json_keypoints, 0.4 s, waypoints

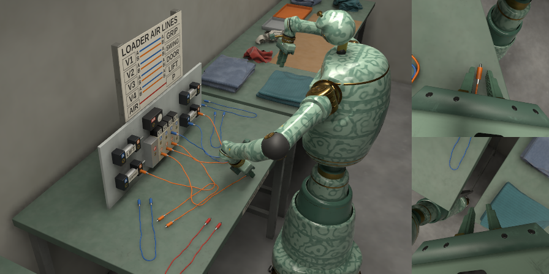R 400 -337 225, 15 15 -98, 71 -71 0, 26. L 290 323 16, -25 -53 -81, -90 43 0, 26. Base. Camera -201 1751 1234, 36 -74 -57, -89 -45 1
{"right": {"points": [381.8, -354.4, 342.1, 383.4, -320.5, 224.8, 415.8, -352.7, 224.8]}, "left": {"points": [320.3, 387.0, 112.8, 269.6, 333.3, 15.5, 310.8, 313.7, 15.6]}, "base": [0.0, 0.0, 0.000]}

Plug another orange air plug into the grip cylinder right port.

{"right": {"points": [382.4, -354.1, 341.8, 383.9, -320.2, 224.5, 416.2, -352.4, 224.5]}, "left": {"points": [319.4, 385.8, 111.5, 275.5, 330.7, 13.2, 303.1, 317.3, 13.1]}, "base": [0.4, 0.0, -0.001]}
